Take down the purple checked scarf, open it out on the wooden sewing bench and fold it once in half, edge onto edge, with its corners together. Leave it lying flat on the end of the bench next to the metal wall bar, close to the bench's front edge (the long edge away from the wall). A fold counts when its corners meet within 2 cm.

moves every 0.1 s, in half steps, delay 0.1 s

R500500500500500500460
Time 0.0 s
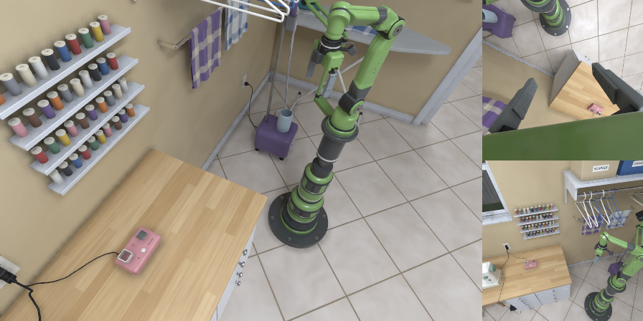C551 R570653464500600500535500406104

R493504503501502502460
R480512510502506506460
R460528523504514509460
R439542536506520515460
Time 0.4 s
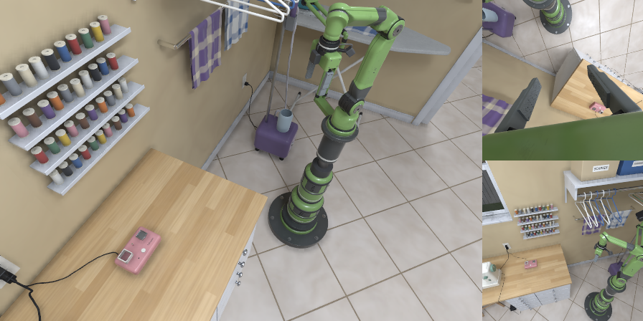C551 R566655466497600502531502405073

R422552546508526520471
R412558549509530522500
R407562552510532524500
R407562552510530524500
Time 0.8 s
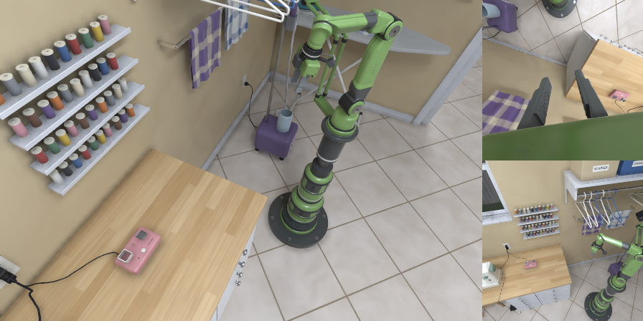C551 R549667476484598510510511401044

R408560554510530524500
R408560554510530524500
R408560554511532526500
R408560554511532526500
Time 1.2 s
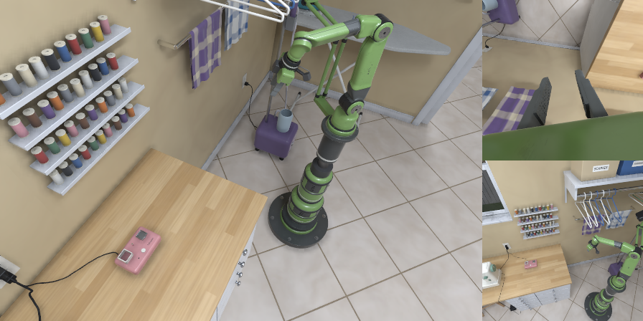C551 R531679487472594521487518403044

R406560554511530526500
R408560554510530524500
R409560553510530524500
R408560555510530524500
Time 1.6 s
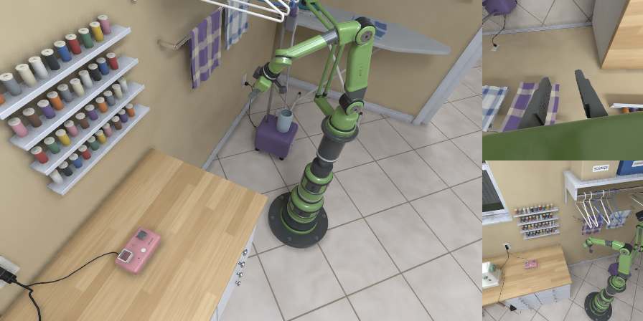C551 R512692498463586535463520409044

R408560554511530526500
R408558554511532526500
R408554554511532526500
R408550555510532524500
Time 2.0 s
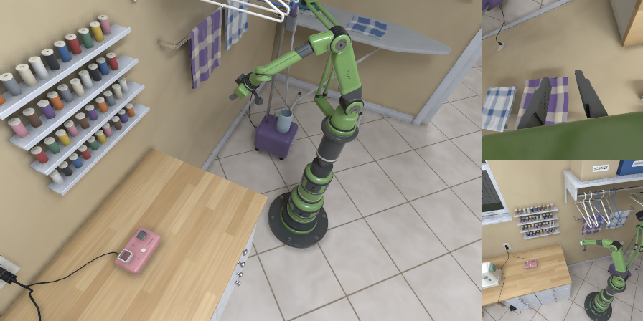C551 R494704509459577549441518422044

R408542555510530524500
R406536556511530526500
R406530556511532526500
R406528554511532526500
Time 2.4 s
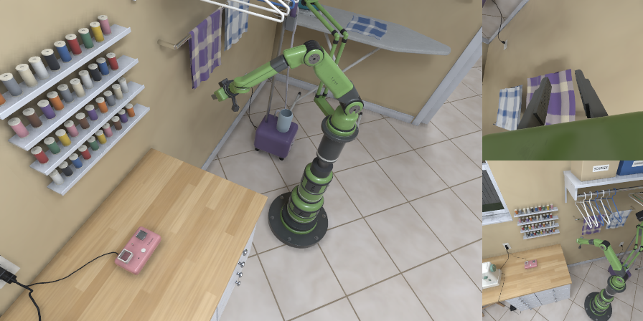C551 R475712520459566563423512438044

R411526552513530525500
R417524550512528523500
R433518541508524518500
R451514529505516513500
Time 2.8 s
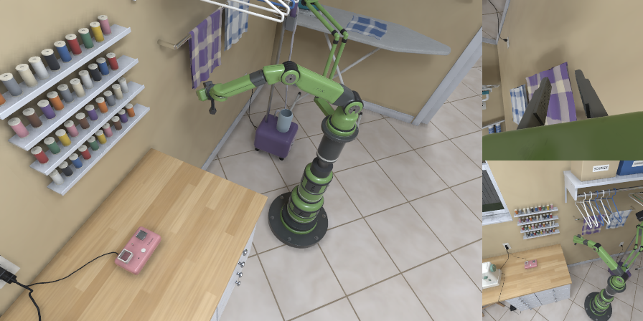C551 R459717530464556575411503455044

R472508516504510509500
hold
hold
hold
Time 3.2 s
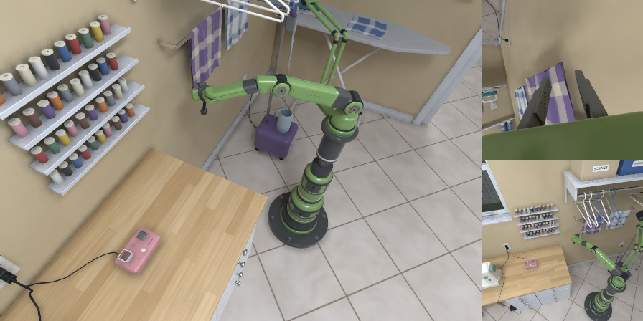C551 R455718532465553577409500459044

hold
R499500513503502501500
R500502530503504501500
R503506549503506501500
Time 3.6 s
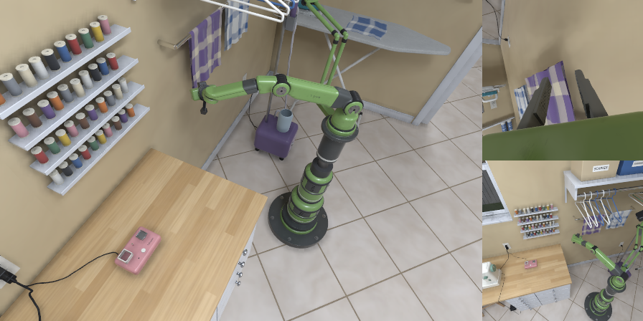C551 R455718535466552578408500460044

R503506555503508501500
R502506551504508500500
R502504540504506500500
R500502522
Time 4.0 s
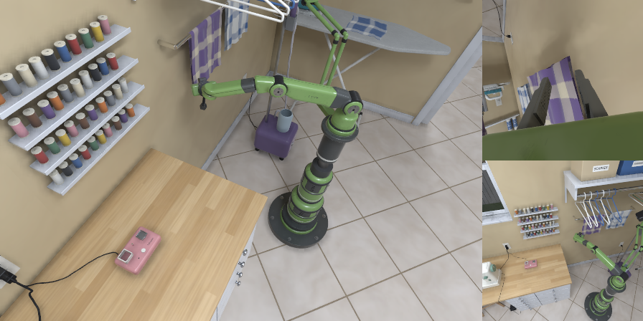C551 R456719545470550581406500465044

hold
R501500502
hold
hold
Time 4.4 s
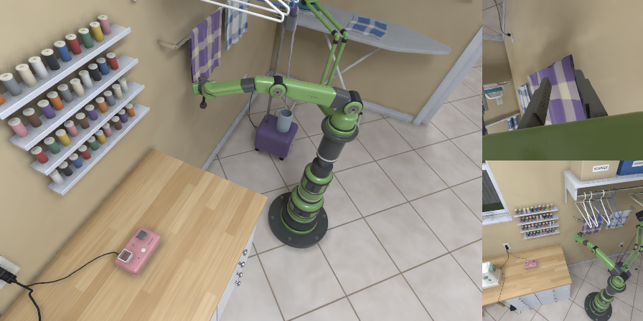C551 R456719546470550581406500465044

hold
R497506508
R496510517
R494518528
R493518531
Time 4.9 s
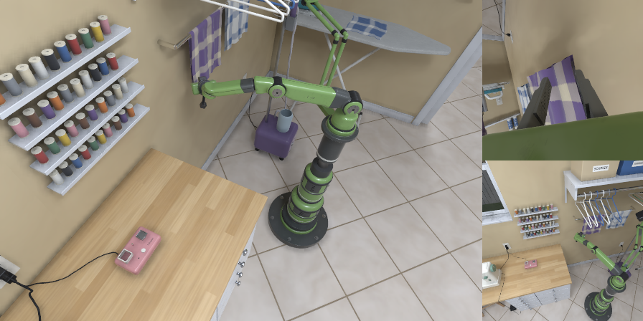C551 R455720548470550581406500465044

R499522535
R504520535
R506518530
R506514524
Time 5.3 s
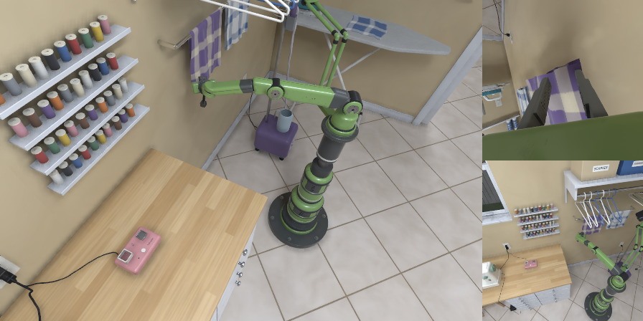C551 R455725555470550581406500465044

R504508514
hold
hold
hold
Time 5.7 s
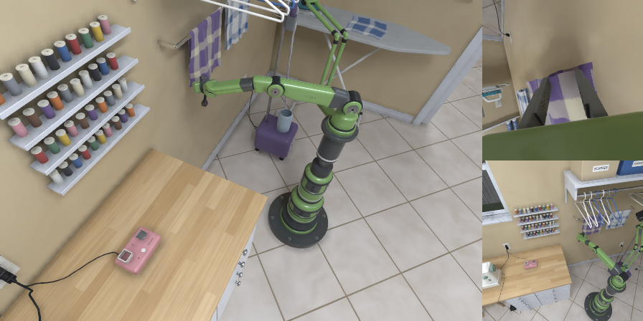C551 R456726558470550581406500465044

hold
R503490486500498500500
R507482471500496500500
R505472459498496501500
R499470457498496501500
R495472463
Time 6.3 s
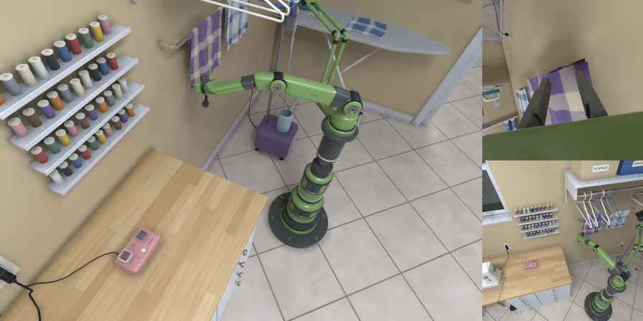C551 R457722552468550580407500463044

R493480473
R495490487
hold
hold
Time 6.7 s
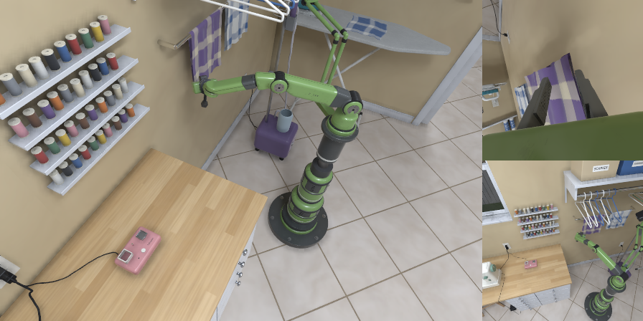C551 R456719547467550580408500462044

hold
hold
hold
hold
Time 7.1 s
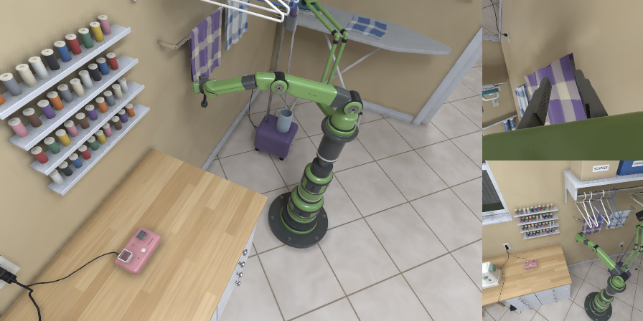C551 R456719547467550580408500462044

hold
hold
hold
hold
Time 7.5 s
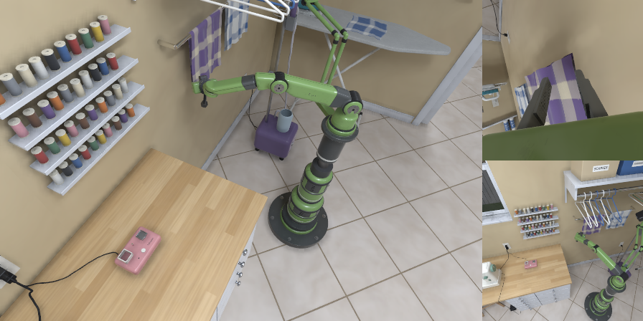C551 R456719547467550580408500462044

hold
hold
R497512508
R492522516
R491526525
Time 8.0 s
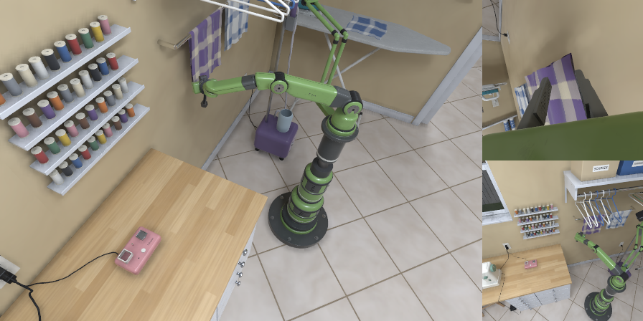C551 R455720548467550580408500462044

R490522528
R488520529501498502500
R488518529
R491514530501496502500
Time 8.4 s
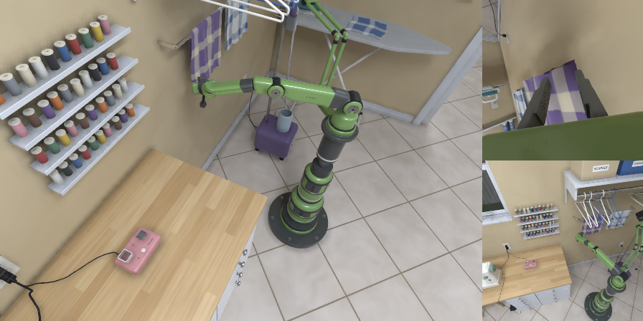C551 R453724553466550580408499461044

R496512532
R502510530
R504506526500502500500
R505502517
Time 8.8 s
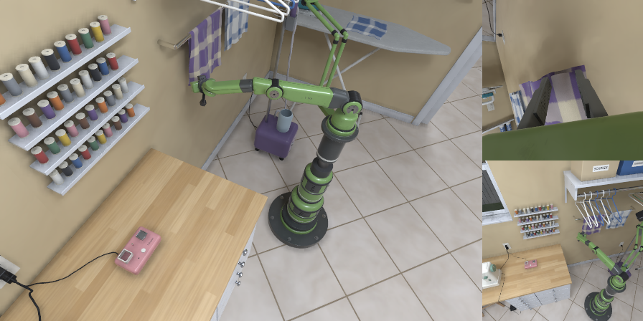C551 R453727559465550579408499460044

hold
hold
hold
hold
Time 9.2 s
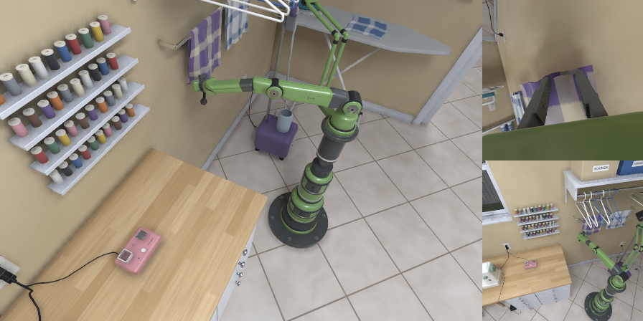C551 R453727561466550580408499461044

hold
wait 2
R505496485
R512490467
R523478445502500499500
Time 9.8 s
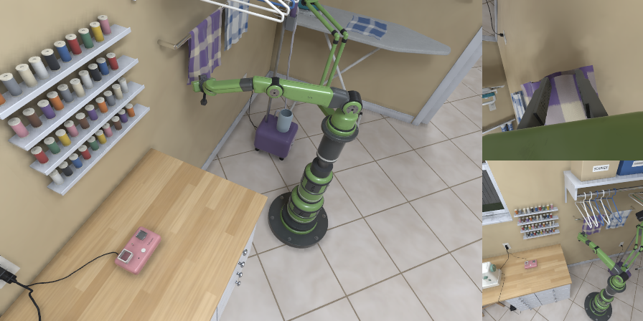C551 R454726558466550580408499461044

R528470438504500500500
R523446445513502505500
R512426462524504510500
R503410477531504511500
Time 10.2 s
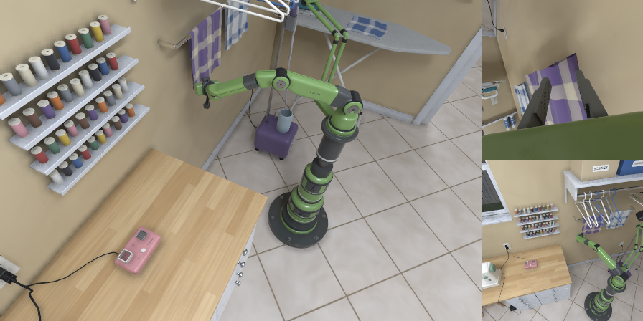C551 R458716547465541584408499462044

R499402483535504511500
R499398487538504512500
R499400487537504515500
R500400485537504515500
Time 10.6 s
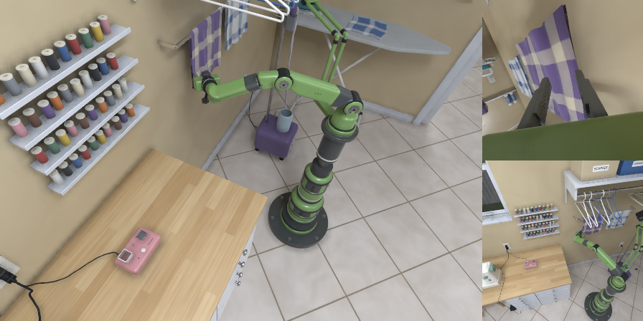C551 R458696544465516592407500464044

R500404485536504513500
R499420487531504511500
R501444491521504509500
R500470496512502504500
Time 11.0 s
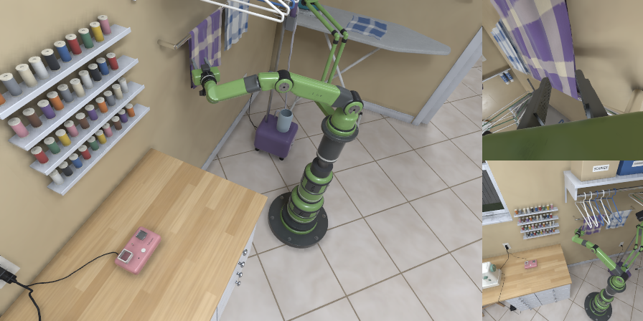C551 R458679541467494594406500467044

hold
R500500500
hold
hold
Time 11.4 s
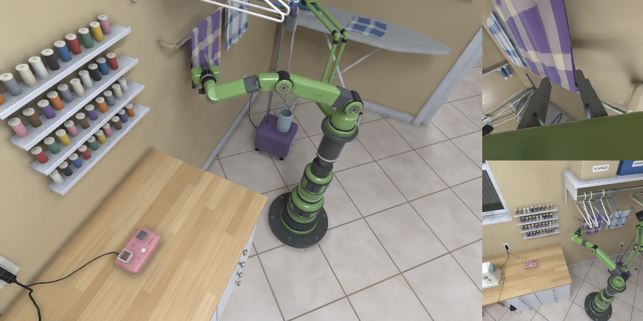C551 R458678541467491594406500467044

R496488510506500504500
R491478521513500505500
R490474528518500506500
R490474528515500505500
R490480532
